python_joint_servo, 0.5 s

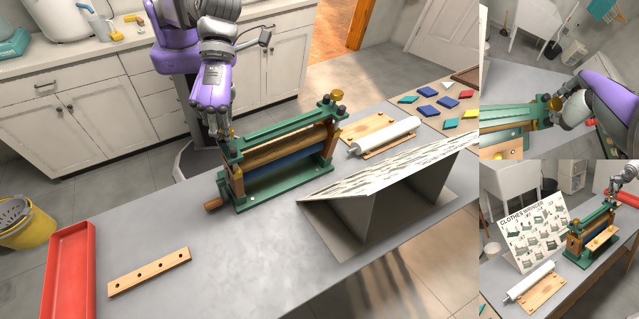R joints -23 101 50 -22 -71 37, 641 196 278, 0 0 -100, 98 -22 0, 24, tips 15 27 122, 24 67 123, 5 66 122, -8 29 64, -17 31 56. Torso joints 654. Base. Camera 991 240 586, -65 -4 -76, 2 100 -7
arm.servo_j([-0.407, 1.770, 0.050, -0.386, -1.243, 0.654])
arm.gripper.move(0.024)
arm.move_thumb(0.015, 0.027, 0.122)
arm.move_index(0.024, 0.067, 0.123)
arm.move_middle(0.005, 0.066, 0.122)
arm.move_ring(-0.008, 0.029, 0.064)
arm.move_little(-0.017, 0.031, 0.056)
torso.move(0.654)
base.move(0.000, 0.000, 0.000)

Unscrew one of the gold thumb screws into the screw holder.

arm.servo_j([-0.324, 1.776, 0.040, -0.100, -1.131, 0.159])
arm.gripper.move(0.009)
arm.move_thumb(0.018, 0.042, 0.117)
arm.move_index(0.022, 0.054, 0.120)
arm.move_middle(0.006, 0.060, 0.120)
arm.move_ring(-0.008, 0.029, 0.063)
arm.move_little(-0.017, 0.031, 0.057)
